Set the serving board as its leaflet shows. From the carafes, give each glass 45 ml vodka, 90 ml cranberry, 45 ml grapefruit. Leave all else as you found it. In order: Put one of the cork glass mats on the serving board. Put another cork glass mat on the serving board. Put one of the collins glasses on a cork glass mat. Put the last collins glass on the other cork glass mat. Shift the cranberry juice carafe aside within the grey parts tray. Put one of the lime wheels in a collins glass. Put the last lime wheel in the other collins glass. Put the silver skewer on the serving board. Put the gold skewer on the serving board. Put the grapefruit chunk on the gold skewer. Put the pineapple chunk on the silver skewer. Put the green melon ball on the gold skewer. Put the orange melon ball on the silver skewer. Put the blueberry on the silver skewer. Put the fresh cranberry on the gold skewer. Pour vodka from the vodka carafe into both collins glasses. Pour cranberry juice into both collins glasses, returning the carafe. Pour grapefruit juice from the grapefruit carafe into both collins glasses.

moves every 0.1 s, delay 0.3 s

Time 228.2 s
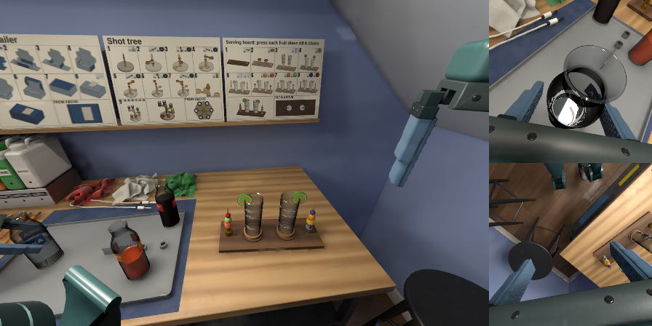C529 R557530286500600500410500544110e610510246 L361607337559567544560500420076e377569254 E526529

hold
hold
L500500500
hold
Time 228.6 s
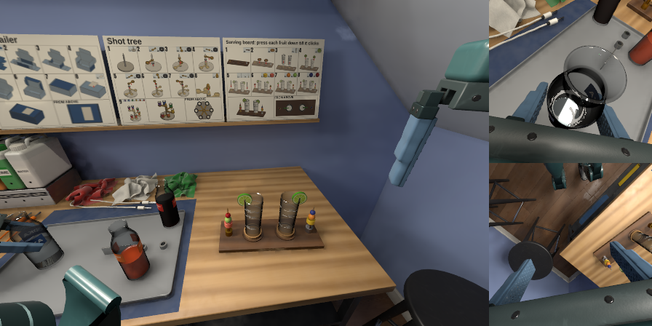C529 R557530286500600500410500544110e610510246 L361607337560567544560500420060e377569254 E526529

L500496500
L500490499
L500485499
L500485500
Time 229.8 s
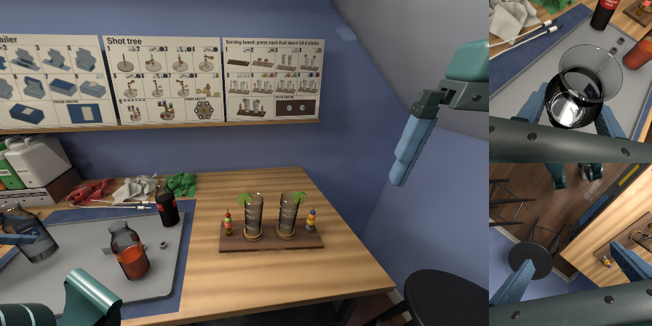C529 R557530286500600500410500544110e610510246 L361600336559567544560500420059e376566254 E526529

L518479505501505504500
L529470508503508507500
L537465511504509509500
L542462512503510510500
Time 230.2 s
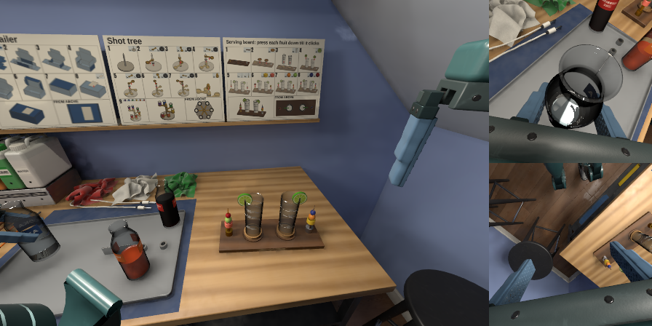C529 R557530286500600500410500544110e611510246 L364598337559568543558501419059e376566253 E526529

L542461511503511509500e498492507
L542461512504511509500e498493512
L541461514504511509500e497489519
L542462514504511510500e497486523
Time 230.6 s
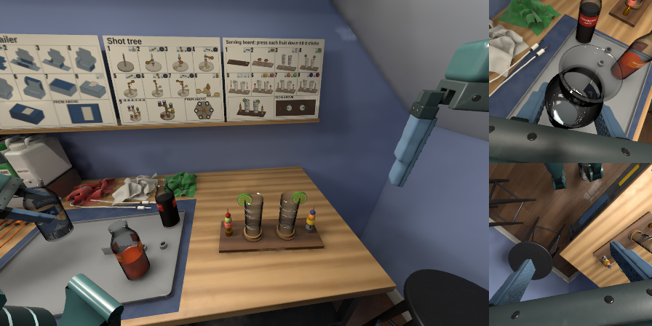C529 R557530286500600500410500544110e610510246 L379584342555574539546511412059e375562252 E526529

L542464513504511510500e499489526
L545471513505511510500
L548478514506511509500
L552487516507510509500
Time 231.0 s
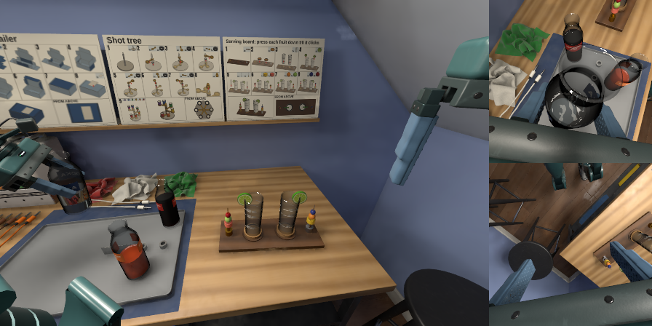C529 R557530286500600500410500544110e610509246 L396567347550579535530522407059e374557259 E526529

L554493517508510509500
L554498518508511509500
L554500518508511509500
L553500517508510508500
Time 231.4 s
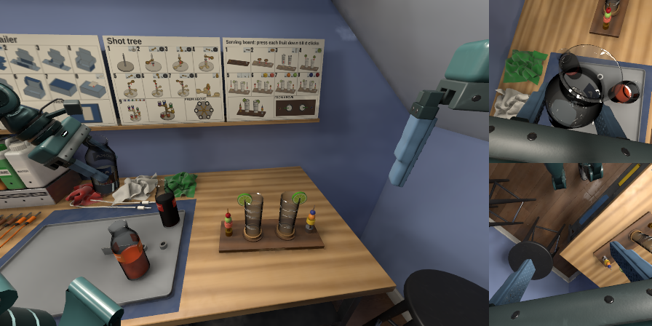C529 R557530286500600500410500544110e610510246 L417560353544583534512533406059e375553270 E526529

L553498516509510508500
L553498516509511509500
L555499516509511509500
L555502516509511508500
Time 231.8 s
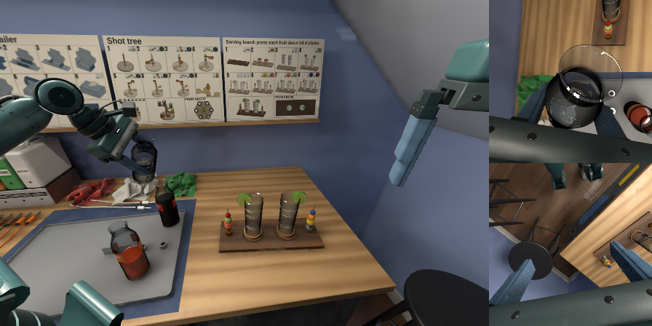C529 R557530286500600500410500544110e610510246 L439560361539584538493544410059e378548283 E526529

L554506516509510508500
L552514517510510507500e527490534
L550521516510511507500
L547525515511511506500
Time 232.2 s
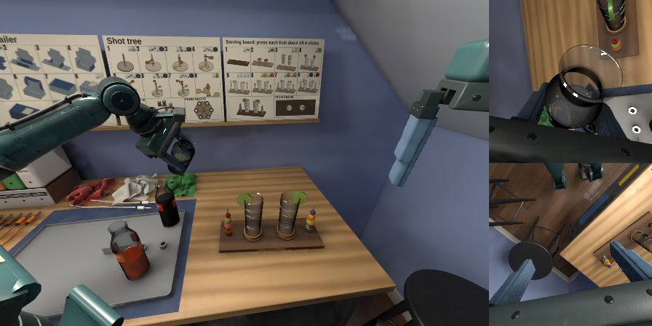C529 R557530286500600500410500544110e610510246 L462561367535584542473552419059e386543300 E526529

L544530515511511505500
L542533515511510505500
L540533515511510505500
L536528513510509505500
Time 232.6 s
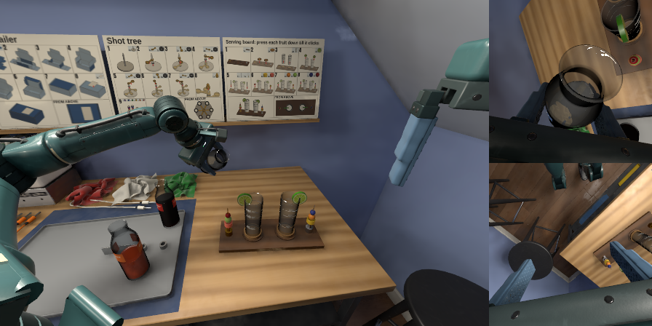C529 R557530286500600500410500544110e610510246 L483570374534580549456560433059e397540313 E526529

L530522511508507504500
L520515508506504502500
L512510505504503501500
L505507503502501501500
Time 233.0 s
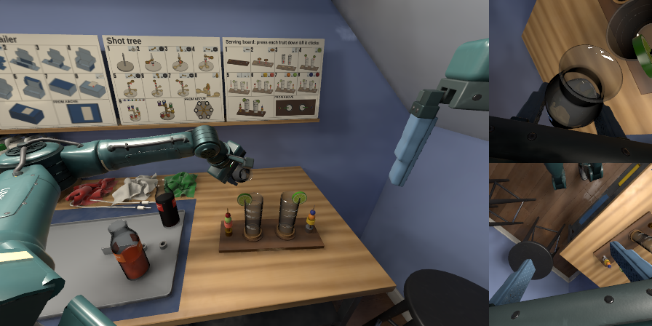C529 R557530286500600500410500544110e610510246 L500583379536575555443564449059e408543322 E526529

L501506501
hold
hold
hold
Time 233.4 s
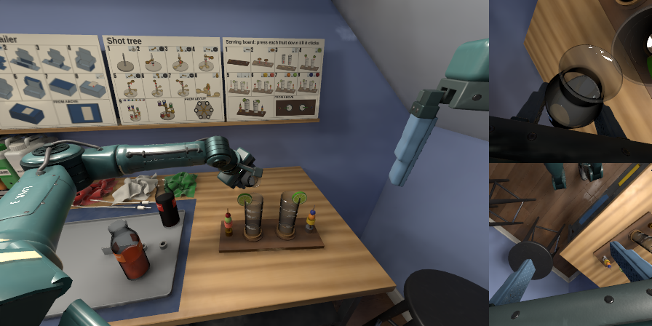C529 R557530286500600500410500544110e610510246 L505588381537574557440566454059e413545326 E526529

hold
hold
hold
L499497501505500501500
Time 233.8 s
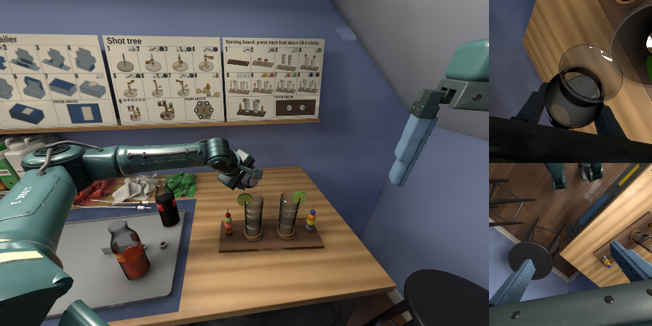C529 R557530286500600500410500544110e610510246 L505589381537574557440566453059e413546326 E526529

L499495501508500503500
L499494500509500503500e501496500
L500493501509500503500
L500493501510500503500
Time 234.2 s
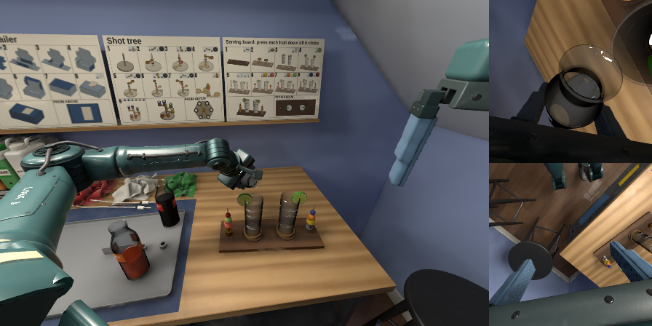C529 R557530286500600500410500544110e610510246 L504588381536572560440567456059e413546326 E526529

L500494500510500503500
L500494499509500503500
L500492499509500503500
L500493500507500502500
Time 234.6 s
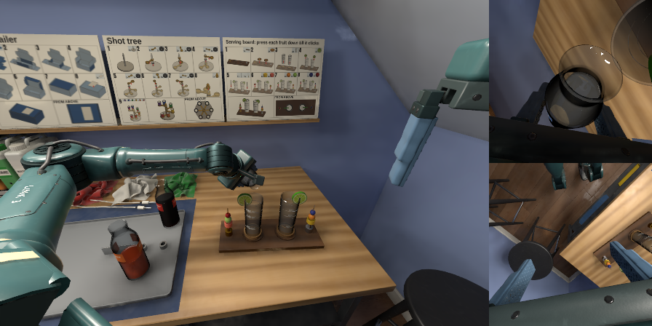C529 R557530286500600500410500544110e610510246 L504586382533564569437569465059e413545326 E526529

L500495500505500501500
L500497500503500501500
L500497499502500501500
L500498499502500501500
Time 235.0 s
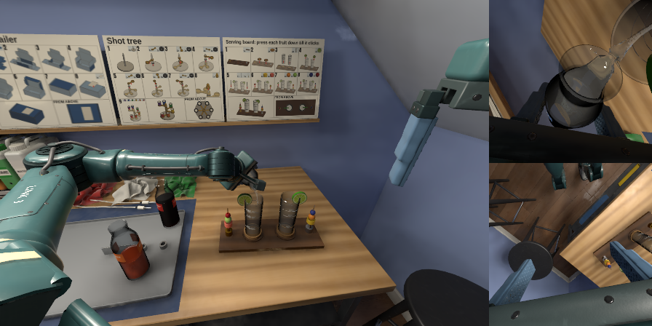C529 R557530286500600500410500544110e610510246 L504583382531558576435571473059e414546326 E526529

L500498500
L500498500
L500497500501500500500
L500497500502500500500
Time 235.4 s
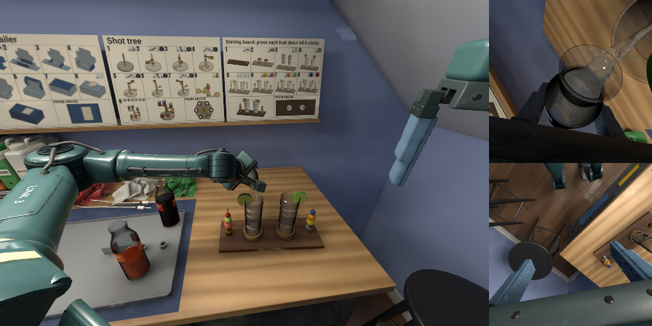C529 R557530286500600500410500544110e610510246 L504583382530556577434570475059e414546326 E526529

hold
L500499500501500501500
hold
hold
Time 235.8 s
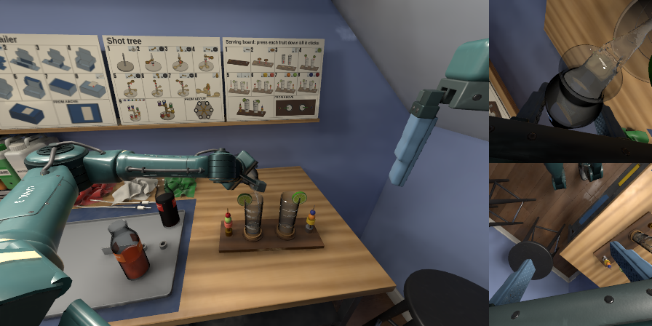C529 R557530286500600500410500544110e610510246 L504582382530555578434571476059e414546326 E526529

hold
L500499499500500499500
L500500499499500499500
hold
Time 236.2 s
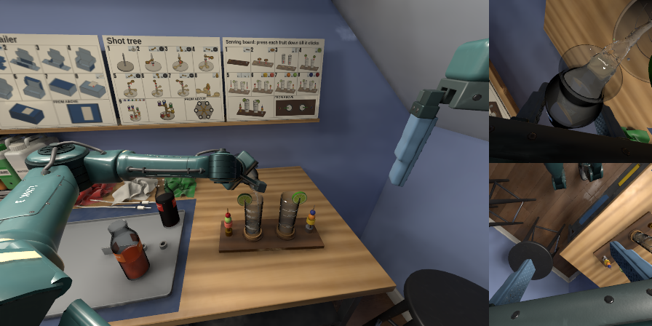C529 R557530286500600500410500544110e610510246 L504582382529555578433570476059e414546326 E526529

hold
hold
hold
hold
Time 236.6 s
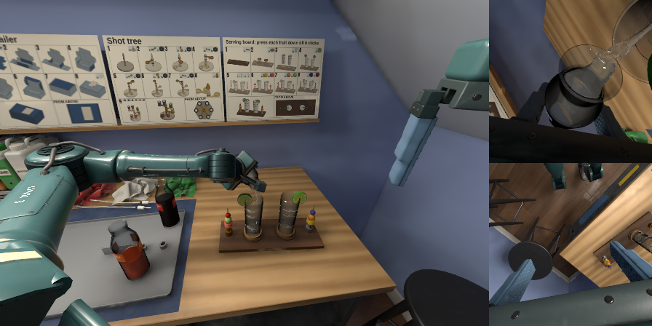C529 R557530286500600500410500544110e610510246 L504582382530555578434571475059e414546326 E526529

L500500500
L500503500497500499500
L500506500494500498500
L500505500493500498500
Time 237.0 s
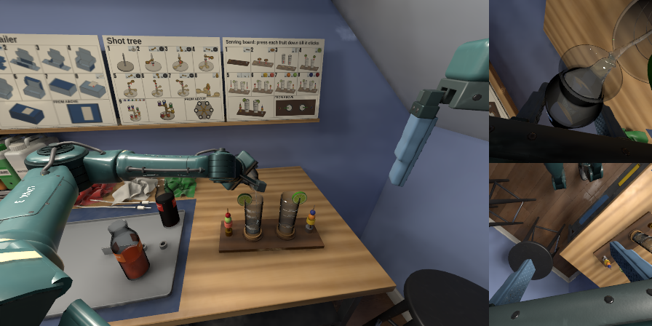C529 R557530286500600500410500544110e610510246 L504582382530555578434571475059e414546326 E526529

L500504499495500498500
L500501499497500499500
hold
L500499500
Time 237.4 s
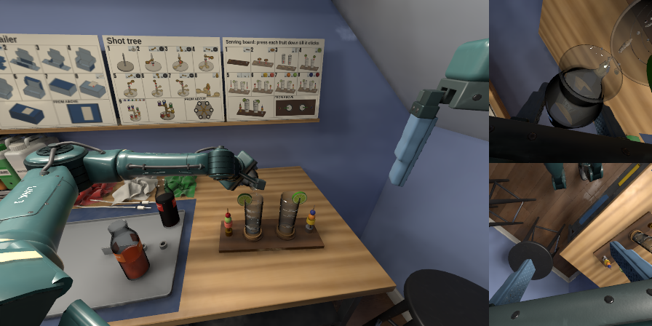C529 R557530286500600500410500544110e610510246 L504584382531561573435570469059e414546326 E526529

hold
hold
hold
hold
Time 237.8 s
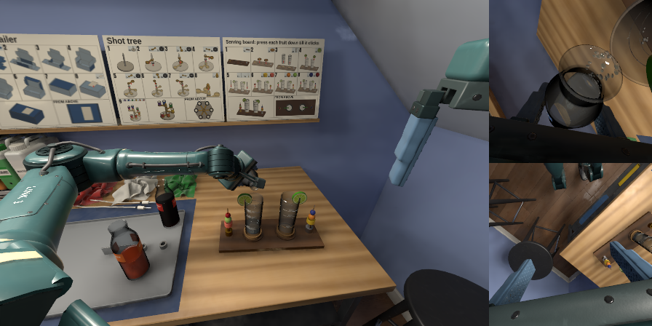C529 R557530286500600500410500544110e610510246 L504585382532562572436570468059e414546326 E526529

hold
hold
L499496500504500501500
L499493500507500502500
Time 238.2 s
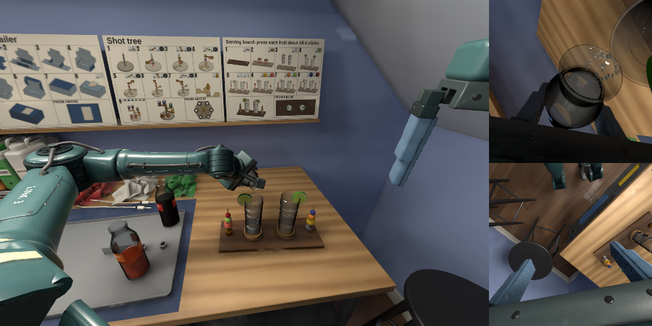C529 R557530286500600500410500544110e610510246 L504585382532562572436570468059e414546326 E526529

L500494500506500502500
L500496500504500501500
hold
L500499499502500501500
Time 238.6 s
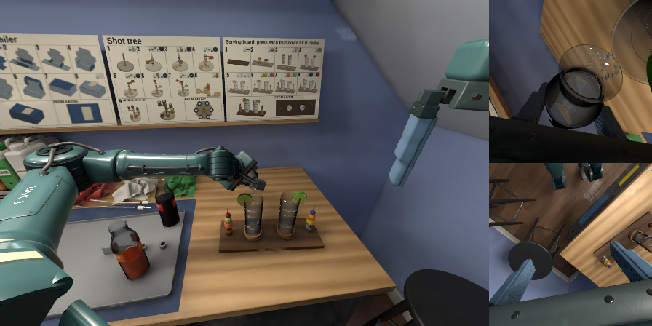C529 R557530286500600500410500544110e610510246 L504583382531558575435570472059e414546326 E526529

hold
L501499499500501500500
L500499500
hold
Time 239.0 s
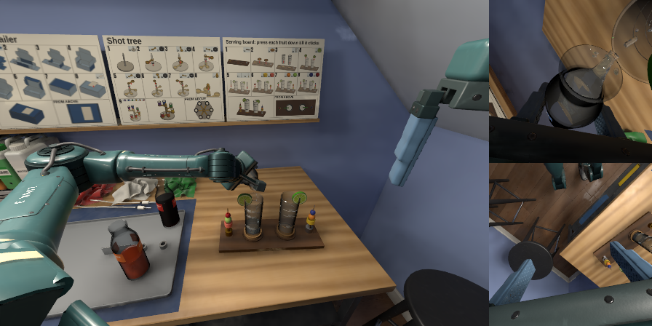C529 R557530286500600500410500544110e610510246 L504583382530556577434570474059e414546326 E526529

hold
hold
hold
L500500500499499500500
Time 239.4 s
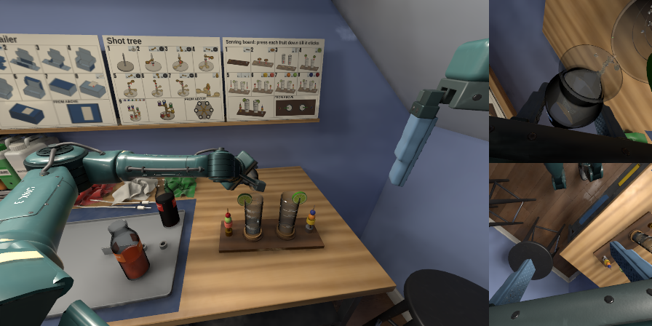C529 R557530286500600500410500544110e610510246 L504583382531557576434570475059e414546326 E526529

L500503500496499498500
L501505500493500497500
L500504500
L500501500498500499500
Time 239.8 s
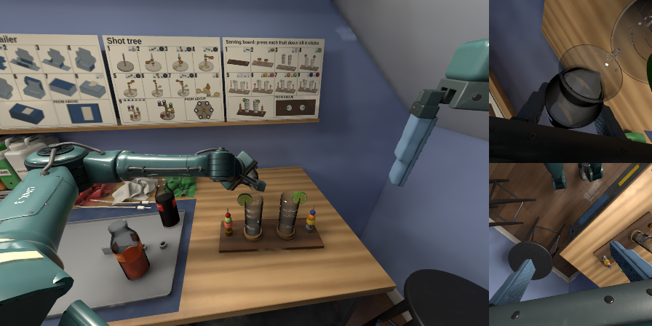C529 R557530286500600500410500544110e610510246 L504583382530558576434570473059e414546326 E526529

hold
hold
hold
hold
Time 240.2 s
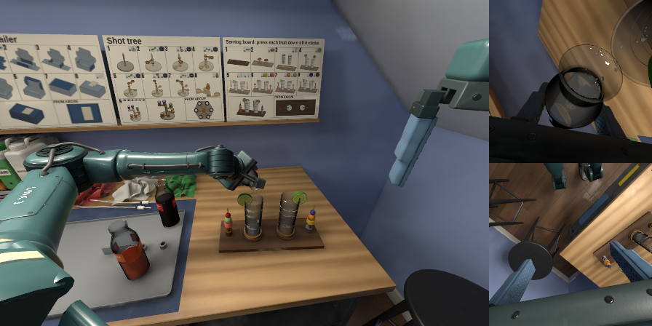C529 R557530286500600500410500544110e610510246 L505585382532561572436570469059e414546326 E526529

L500499499
hold
hold
hold
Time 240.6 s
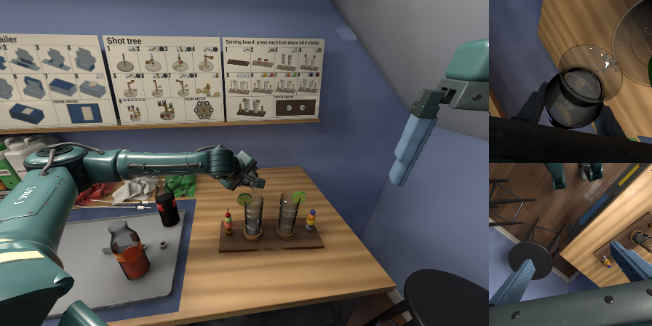C529 R557530286500600500410500544110e610510246 L505585382532562572436570469059e414546326 E526529

hold
hold
Re500500500 L504500499498500500500e504495502
L510500499495500499500
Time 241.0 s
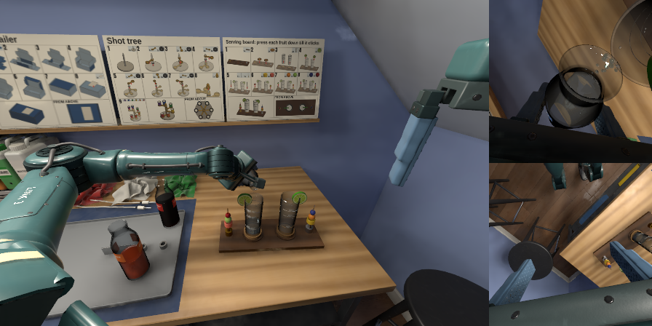C529 R557530286500600500410500544110e610510246 L505585382532562572436570469059e414546326 E526529

L519499500494500498500
L526499500495500498500
L532498499
L534498499
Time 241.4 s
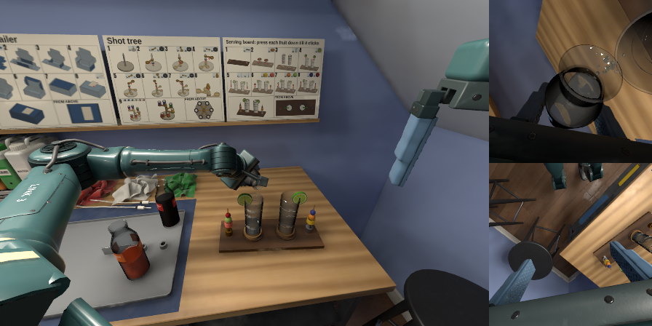C529 R557530286500600500410500544110e610510246 L507585382533565569437569465059e415545327 E526529

L533500499e530498510
L528502499502501501500
L521501500504501501500
L513499500505500501500
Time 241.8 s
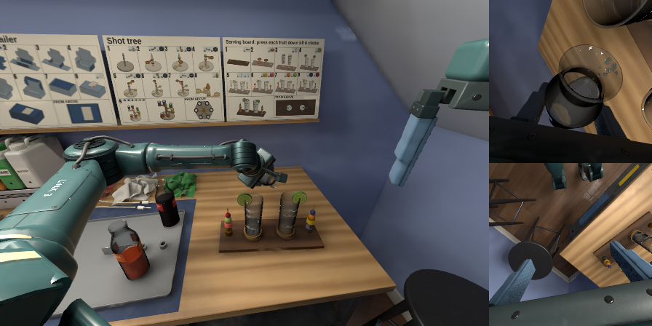C529 R557530286500600500410500544110e610510246 L520585381533567567438569462059e426545331 E526529

L506496500507500502500
L502493500508500503500
L500492500509500503500
L500491500509500502500
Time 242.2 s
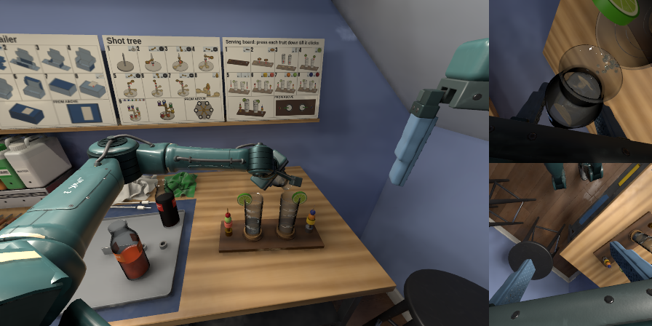C529 R557530286500600500410500544110e610509246 L528585381533564570437570466059e435545334 E526529

L501492499508500502500
L501493499507500502500
L500495500505500502500
L500497500503500501500
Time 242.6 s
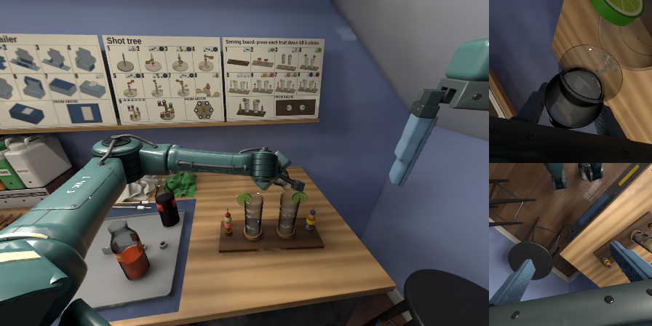C529 R557530286500600500410500544110e610509246 L528582382531556577434571475059e437545334 E526529

L500498500502500501500
L500499500502500501500
L500498500
L500498500502500500500
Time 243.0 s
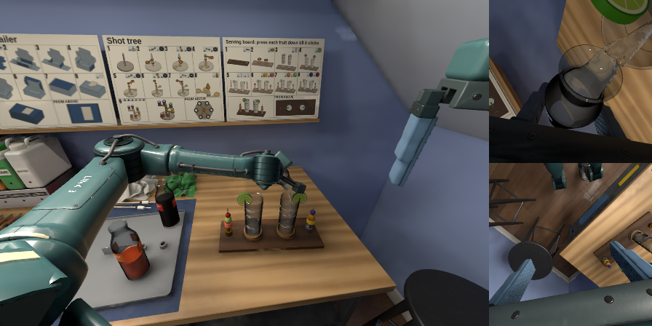C529 R557530286500600500410500544110e610509246 L529581382529552580432571479059e438545334 E526529

hold
L499499499502500501500
hold
hold
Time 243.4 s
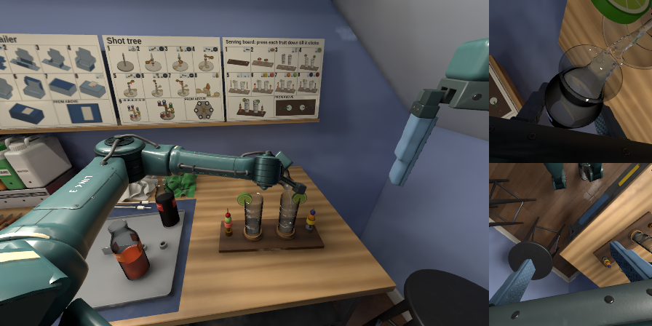C529 R557530286500600500410500544110e610510246 L529580382529550582432571481059e438545334 E526529

hold
hold
hold
hold
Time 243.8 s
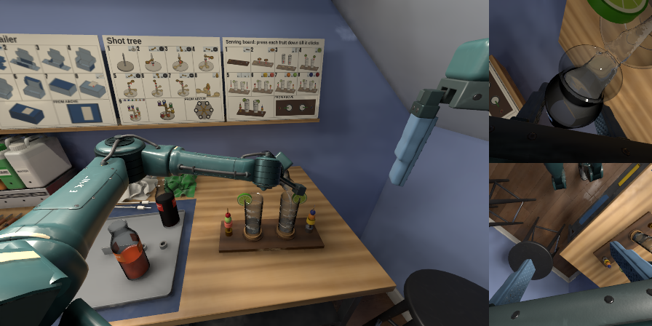C529 R557530286500600500410500544110e610510246 L529580381529549582431570482059e438545334 E526529

L500500500499500499500
hold
hold
hold
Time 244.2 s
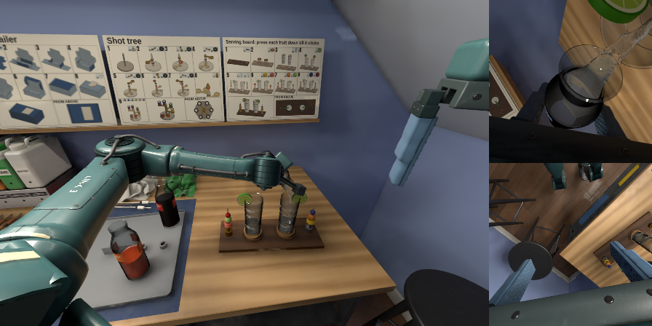C529 R557530286500600500410500544110e610510246 L529580382529549582431570482059e438545334 E526529

hold
hold
L500500500e500496500
L500502500498500500500
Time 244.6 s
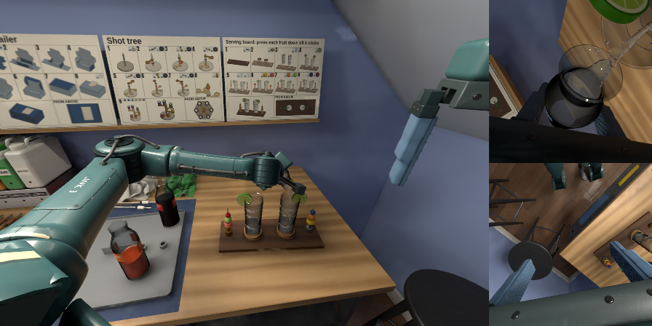C529 R557530286500600500410500544110e610510246 L529580382529550582432571481059e438545334 E526529

L500504500495500499500
L500506500493500498500
L500505500494500498500
L499503499496500498500
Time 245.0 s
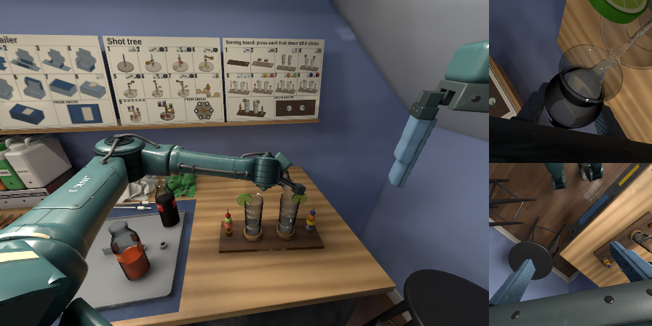C529 R556530286500600500410500544110e610510246 L529582382529552581432570479059e438544334 E526529

hold
L500499500
hold
hold
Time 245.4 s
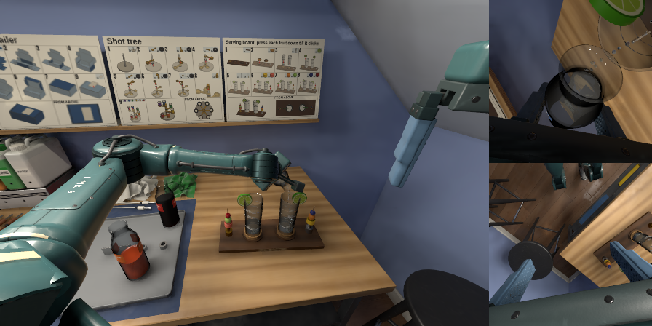C529 R557530286500600500410500544110e610510246 L528584382531557576434571474059e437545334 E526529

hold
hold
hold
hold
